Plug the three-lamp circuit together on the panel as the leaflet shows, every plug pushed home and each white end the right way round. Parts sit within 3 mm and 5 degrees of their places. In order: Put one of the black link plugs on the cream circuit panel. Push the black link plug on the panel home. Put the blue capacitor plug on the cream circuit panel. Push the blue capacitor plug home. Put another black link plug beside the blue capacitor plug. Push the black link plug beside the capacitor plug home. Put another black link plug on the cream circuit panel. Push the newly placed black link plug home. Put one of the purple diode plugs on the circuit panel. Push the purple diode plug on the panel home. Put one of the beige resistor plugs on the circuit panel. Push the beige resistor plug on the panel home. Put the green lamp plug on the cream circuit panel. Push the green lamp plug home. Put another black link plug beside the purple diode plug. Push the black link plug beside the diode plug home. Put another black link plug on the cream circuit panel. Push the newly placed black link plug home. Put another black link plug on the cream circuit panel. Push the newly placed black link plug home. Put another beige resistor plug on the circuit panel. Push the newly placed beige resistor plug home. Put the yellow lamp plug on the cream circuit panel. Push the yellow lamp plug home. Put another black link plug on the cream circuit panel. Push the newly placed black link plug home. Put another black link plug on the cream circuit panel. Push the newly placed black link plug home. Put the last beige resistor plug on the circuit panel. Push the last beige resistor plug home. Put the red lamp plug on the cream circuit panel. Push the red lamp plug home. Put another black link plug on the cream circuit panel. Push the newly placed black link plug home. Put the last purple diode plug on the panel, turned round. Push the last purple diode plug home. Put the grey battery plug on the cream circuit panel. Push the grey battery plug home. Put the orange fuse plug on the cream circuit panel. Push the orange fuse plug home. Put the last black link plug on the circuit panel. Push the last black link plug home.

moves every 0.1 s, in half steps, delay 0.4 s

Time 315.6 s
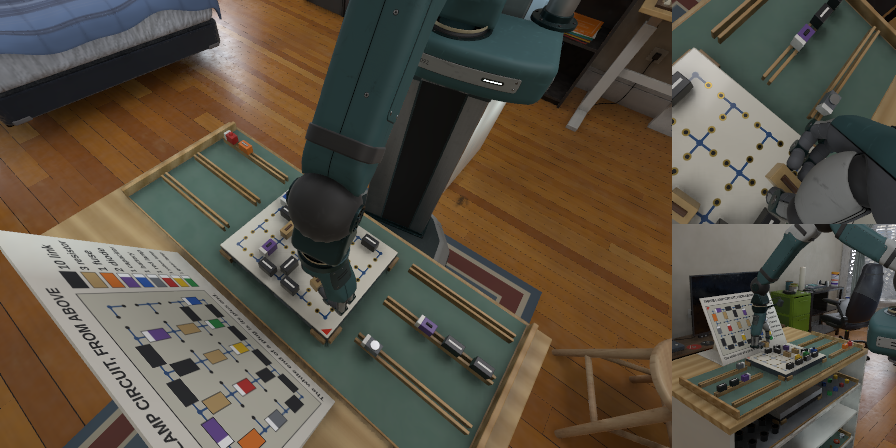C556 R497624309454580539561560449011t518549620i523574599m505575604e530503355

R499530504
R500534504500498500500
R500534502
R502528500
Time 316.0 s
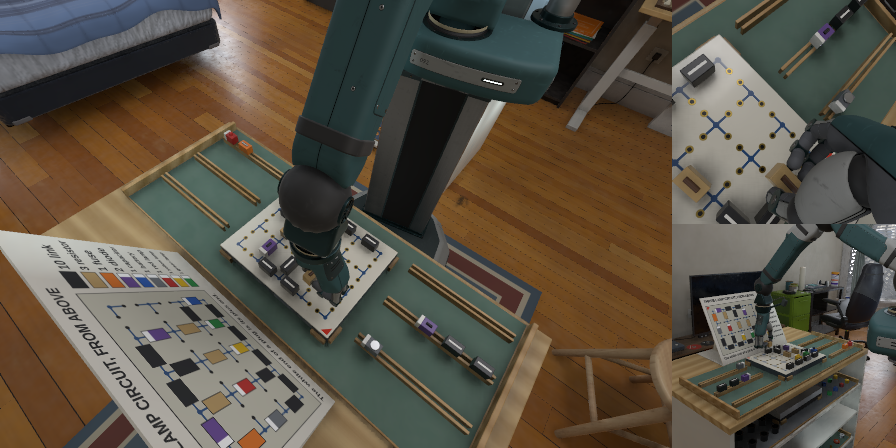C556 R494625311451580536564560452011t518549620i523574599m505575604e528503356

R502522500
R500514500
hold
hold
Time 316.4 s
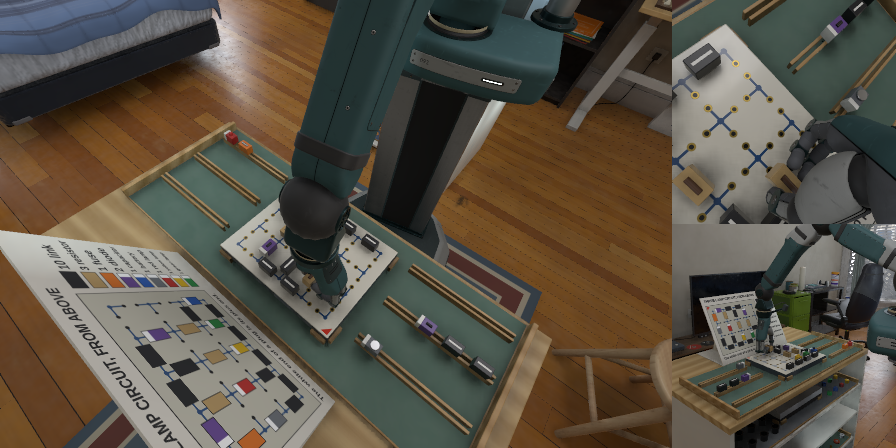C556 R494631311451580536564560453011t518549620i523574599m505575604e527507354

R500508500
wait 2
R500508498
R500508498500498500500
R500508498500494500500
R500508498
R500510498500498500500
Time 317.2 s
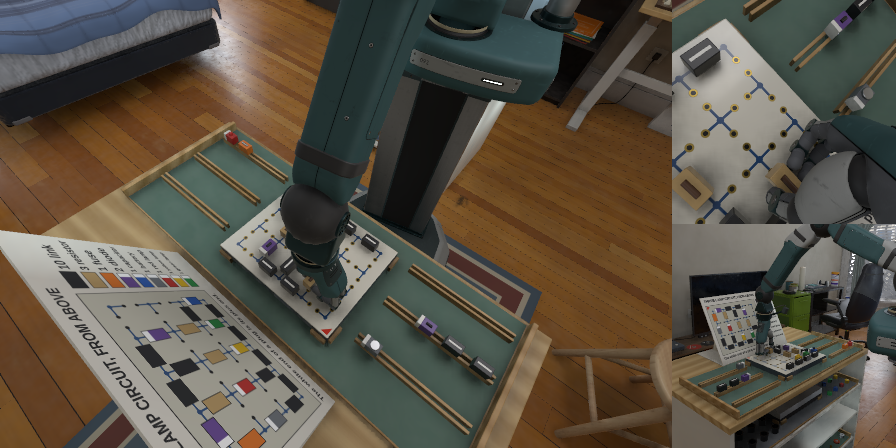C556 R494632311451580535564560453011t518549620i523574599m505575604e527507354

R500512500
R500512500
R500514500
R500514500
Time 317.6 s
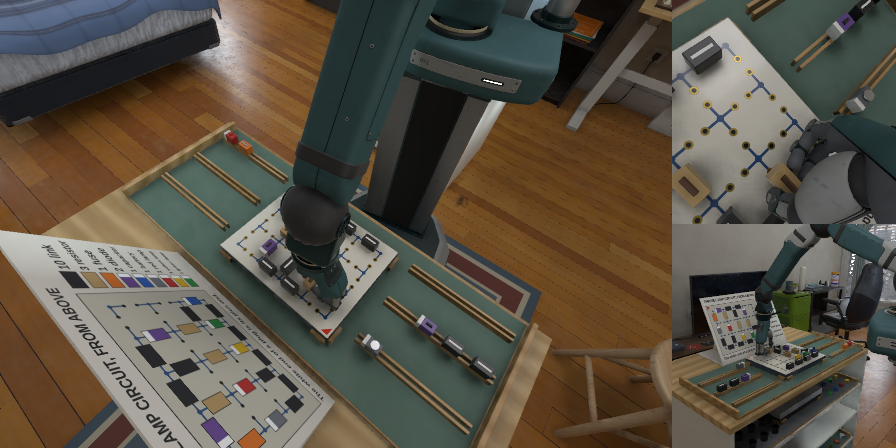C556 R494632311450580534565560455011t518549620i523574599m505575604e527508353

R500514502
R500514502
R500514502
hold
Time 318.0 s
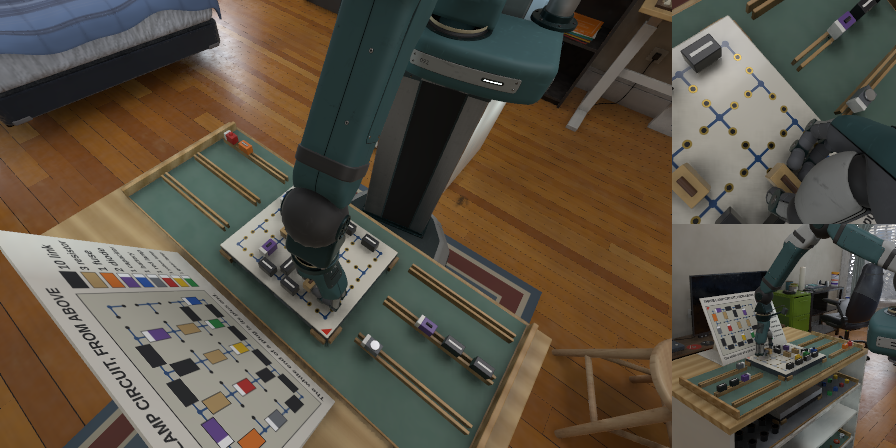C556 R494633310450580534566560455011t518549620i523574599m505575604e527508353

R500512500
hold
hold
hold
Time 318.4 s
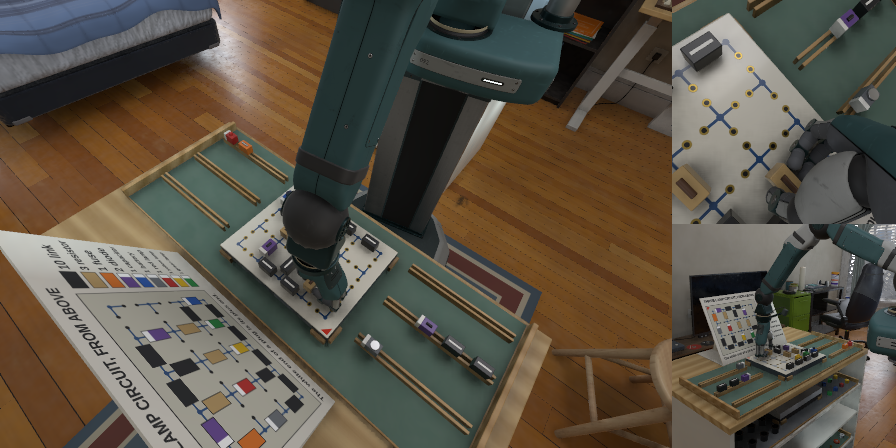C556 R494634311450580534566560455011t518549620i523574599m505575604e527509353

Rt498490504i500499500
Ri500499500
R498510502t498490503i500501500
Rt498490503i500501500m500501500
Rt498491502
